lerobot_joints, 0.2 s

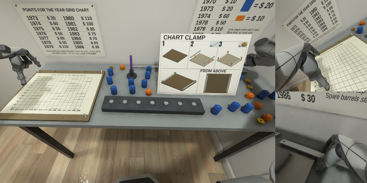R joints 60 76 -74 50 140 -45 -18, 698 -626 784, 6 45 -89, 99 -12 1, 7, tips 17 35 122, 18 68 123, 7 47 69, -11 45 61. L joints 85 97 -87 126 68 -53 59, 601 402 943, 0 0 -100, -100 0 0, 74, tips 9 10 133, 16 -112 134, 6 -47 81, -11 -44 72. Torso joints 577. Base. Camera 134 -10 1275, 67 -8 -74, -12 -99 0
{"right_j1.pos": 60.3, "right_j2.pos": 75.7, "right_j3.pos": -73.6, "right_j4.pos": 50.2, "right_j5.pos": 139.9, "right_j6.pos": -45.3, "right_j7.pos": -17.9, "right_grip.pos": 7, "right_thumb_x.pos": 17.1, "right_thumb_y.pos": 34.6, "right_thumb_z.pos": 121.7, "right_index_x.pos": 18.1, "right_index_y.pos": 68.1, "right_index_z.pos": 123.4, "right_middle_x.pos": 6.8, "right_middle_y.pos": 47.3, "right_middle_z.pos": 68.8, "right_ring_x.pos": -11.1, "right_ring_y.pos": 45.3, "right_ring_z.pos": 61.4, "left_j1.pos": 84.6, "left_j2.pos": 96.5, "left_j3.pos": -86.7, "left_j4.pos": 125.5, "left_j5.pos": 68.2, "left_j6.pos": -53.0, "left_j7.pos": 58.7, "left_grip.pos": 71, "left_thumb_x.pos": 8.7, "left_thumb_y.pos": 10.2, "left_thumb_z.pos": 133.0, "left_index_x.pos": 16.2, "left_index_y.pos": -112.3, "left_index_z.pos": 133.9, "left_middle_x.pos": 6.2, "left_middle_y.pos": -46.9, "left_middle_z.pos": 80.6, "left_ring_x.pos": -10.5, "left_ring_y.pos": -43.7, "left_ring_z.pos": 71.7, "t1.pos": 577.4, "forward.pos": 0.0, "left.pos": 0.0, "turn_left.pos": 0.0}

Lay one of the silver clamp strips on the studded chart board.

{"right_j1.pos": 61.1, "right_j2.pos": 76.6, "right_j3.pos": -73.9, "right_j4.pos": 51.3, "right_j5.pos": 139.3, "right_j6.pos": -45.5, "right_j7.pos": -16.8, "right_grip.pos": 0, "right_thumb_x.pos": 17.2, "right_thumb_y.pos": 40.9, "right_thumb_z.pos": 119.5, "right_index_x.pos": 19.2, "right_index_y.pos": 61.6, "right_index_z.pos": 120.9, "right_middle_x.pos": 6.8, "right_middle_y.pos": 48.3, "right_middle_z.pos": 68.0, "right_ring_x.pos": -11.1, "right_ring_y.pos": 45.4, "right_ring_z.pos": 61.2, "left_j1.pos": 84.6, "left_j2.pos": 96.6, "left_j3.pos": -86.8, "left_j4.pos": 125.6, "left_j5.pos": 68.2, "left_j6.pos": -52.9, "left_j7.pos": 58.7, "left_grip.pos": 71, "left_thumb_x.pos": 8.8, "left_thumb_y.pos": 9.9, "left_thumb_z.pos": 133.1, "left_index_x.pos": 16.8, "left_index_y.pos": -112.5, "left_index_z.pos": 134.8, "left_middle_x.pos": 6.1, "left_middle_y.pos": -47.1, "left_middle_z.pos": 81.2, "left_ring_x.pos": -10.6, "left_ring_y.pos": -42.8, "left_ring_z.pos": 71.4, "t1.pos": 577.5, "forward.pos": 0.0, "left.pos": 0.0, "turn_left.pos": 0.0}
